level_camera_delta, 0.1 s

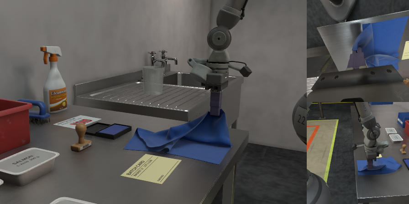R 197 247 967, 0 100 0, -42 0 -91, 2. Camera 340, 0 22 97, 100 -1 0

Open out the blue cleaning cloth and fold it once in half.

R522528547500500500498
